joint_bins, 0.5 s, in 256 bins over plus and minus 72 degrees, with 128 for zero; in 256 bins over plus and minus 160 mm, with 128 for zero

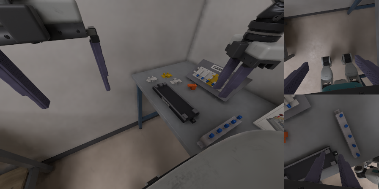R joints 36 119 -12 123 -56 98 -33, 259 -413 179, 0 0 -100, -83 55 0, 36. L joints 111 14 -68 90 -67 115 -94, 371 31 249, 0 0 -100, 0 -100 0, 128. Torso joints 280. Base. Head -26 43. Camera 144 -36 405, 66 -32 -68, -44 -90 0

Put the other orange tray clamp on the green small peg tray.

107 117 137 108 114 128 110 71 128 128 128 128 128 128 128 255 128 128 128 128 128 128
